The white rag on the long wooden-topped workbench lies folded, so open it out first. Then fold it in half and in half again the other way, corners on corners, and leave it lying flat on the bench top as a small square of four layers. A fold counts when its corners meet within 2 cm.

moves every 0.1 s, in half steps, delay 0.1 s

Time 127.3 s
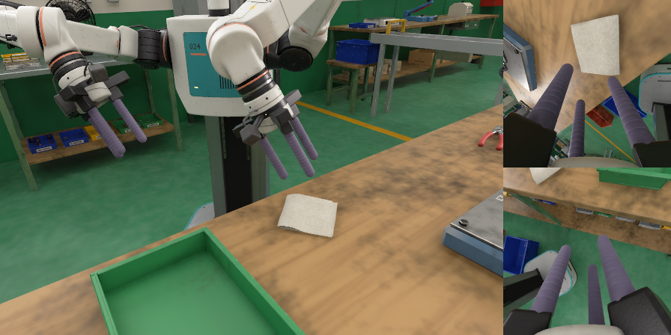C527 R441564396552582476500472404050e344510487 L524572391548587487416550522069e557470455

L519464561e525476541
L513480535
hold
hold
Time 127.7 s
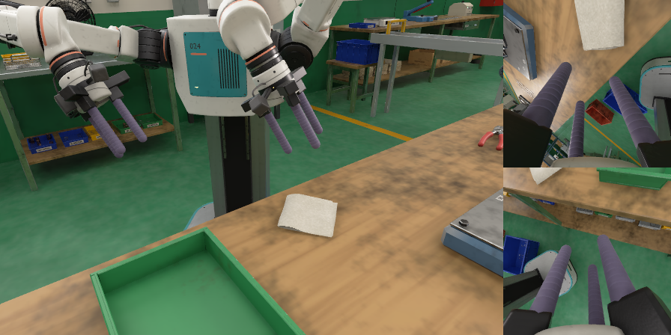C527 R441564396552582476500471404050e345510487 L527565401548587487416550521070e564464465

hold
hold
hold
hold
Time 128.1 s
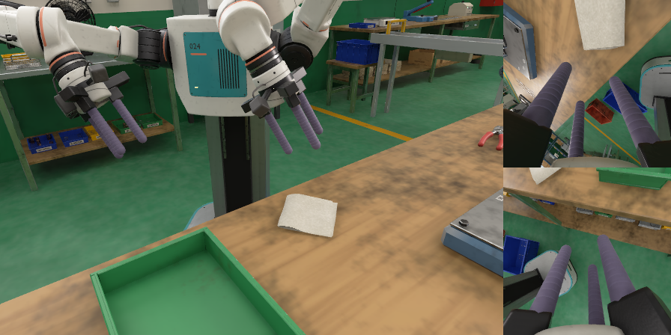C527 R441564395552582476500472404050e345510487 L527566401548587488416550521070e563464465

hold
hold
hold
hold
